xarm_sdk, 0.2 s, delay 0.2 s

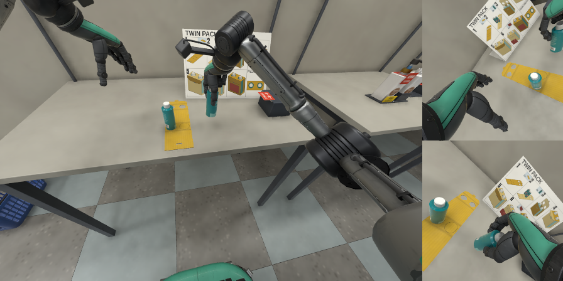R 629 -117 129, 1 -2 -100, 100 4 1, 32, tips 15 20 124, 24 66 125, 6 68 126, -10 42 56, -22 41 51. L 679 161 193, -5 0 -100, -87 50 4, 96, tips 15 12 123, 21 -106 124, 4 -106 125, -13 -107 122, -28 -104 102. Base. Head -12 32. Camera 193 -18 375, 68 -17 -72, -19 -98 5
right.set_servo_cartesian([628.7, -116.9, 128.9, 179.6, 1.2, 92.5])
right.set_gripper_position(279)
right.move_thumb(15.5, 20.1, 124.4)
right.move_index(24.3, 65.6, 125.0)
right.move_middle(6.0, 67.6, 125.8)
right.move_ring(-9.9, 42.3, 56.0)
right.move_little(-21.7, 41.5, 50.8)
left.set_servo_cartesian([678.5, 161.4, 193.0, 177.5, -1.5, -119.8])
left.set_gripper_position(850)
left.move_thumb(15.1, 12.0, 123.1)
left.move_index(21.1, -105.7, 124.2)
left.move_middle(4.0, -106.2, 125.3)
left.move_ring(-12.5, -106.9, 121.5)
left.move_little(-28.1, -104.4, 102.2)
base.move(0.0, 0.0, 0.0)
head.move(-11.5, 32.0)

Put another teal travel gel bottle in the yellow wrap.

right.set_servo_cartesian([644.6, -31.8, 108.1, 179.0, 1.7, 100.8])
right.set_gripper_position(150)
right.move_thumb(17.1, 48.2, 116.4)
right.move_index(22.3, 54.6, 121.8)
right.move_middle(6.0, 51.6, 118.8)
right.move_ring(-9.9, 43.3, 56.0)
right.move_little(-21.4, 41.5, 50.8)
left.set_servo_cartesian([678.3, 161.5, 193.3, 177.5, -1.5, -119.8])
